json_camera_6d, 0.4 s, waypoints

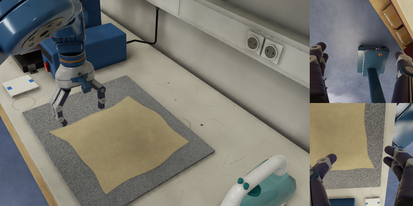R -192 22 801, -2 80 60, -81 34 -48, 92, tips 0 -57 146, 12 52 147, -12 52 147. L -790 -190 999, -5 78 62, 99 12 -8, 126, tips 0 75 145, 12 -74 147, -12 -74 147. Camera 698, 5 -78 -62
{"right": {"position": [-0.192, 0.022, 0.801], "rotation": [0.581, 0.495, -0.646, -0.814, 0.335, -0.475], "gripper": 0.092, "thumb": [0.000, -0.057, 0.146], "index": [0.012, 0.052, 0.147], "middle": [-0.012, 0.052, 0.147]}, "left": {"position": [-0.790, -0.190, 0.999], "rotation": [0.138, -0.610, 0.781, 0.989, 0.121, -0.080], "gripper": 0.126, "thumb": [0.000, 0.075, 0.145], "index": [0.012, -0.074, 0.147], "middle": [-0.012, -0.074, 0.147]}}

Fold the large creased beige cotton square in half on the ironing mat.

{"right": {"position": [-0.223, 0.025, 0.843], "rotation": [0.987, 0.117, -0.106, -0.155, 0.610, -0.777], "gripper": 0.071, "thumb": [0.000, -0.045, 0.146], "index": [0.012, 0.042, 0.147], "middle": [-0.012, 0.042, 0.147]}, "left": {"position": [-0.790, -0.190, 0.999], "rotation": [0.138, -0.611, 0.780, 0.989, 0.122, -0.080], "gripper": 0.126, "thumb": [0.000, 0.075, 0.145], "index": [0.012, -0.074, 0.147], "middle": [-0.012, -0.074, 0.147]}}
